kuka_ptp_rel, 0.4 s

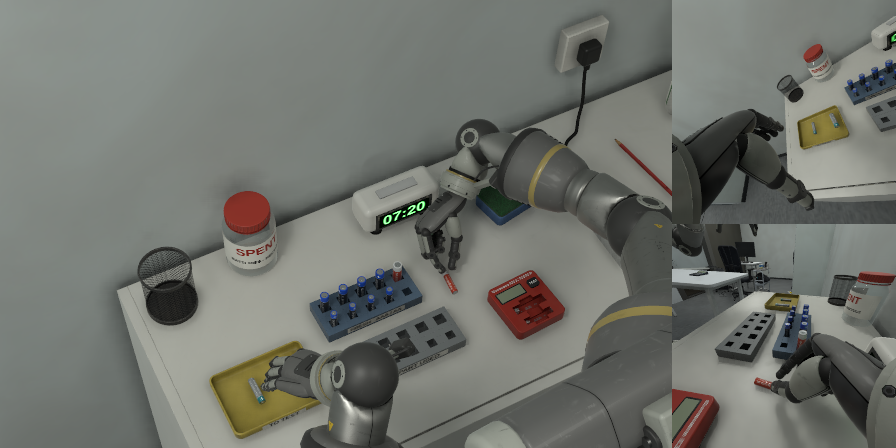R joints 28 62 -5 61 113 -93 -51, 468 -482 29, -38 49 -78, 79 61 0, 0, tips 13 30 104, 14 47 105, 6 37 59, -8 34 52, -18 34 47. L joints 72 1 -50 112 25 -110 43, 555 -101 211, 0 0 -100, -92 39 0, 81, tips 13 10 103, 18 -89 104, 3 -89 105, -11 -90 102, -24 -88 86. Torso joints 197. Camera 293 555 1472, 20 -58 -79, -95 -31 -1

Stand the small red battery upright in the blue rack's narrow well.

R: PTP_REL {A1 4.11, A2 -2.09, A3 -2.70, A4 -5.03, A5 -1.80, A6 -2.77, A7 -2.26}
R: GRIP(12.0)
R: SET_thumb({thumb_x 0.0, thumb_y -2.1, thumb_z 0.1})
R: SET_index({index_x 0.2, index_y 1.3, index_z -0.4})
R: SET_middle({middle_x 0.0, middle_y -0.2, middle_z 1.1})
R: SET_ring({ring_x 0.0, ring_y 0.5, ring_z 1.2})
R: SET_little({little_x -0.2, little_y -0.1, little_z 0.9})
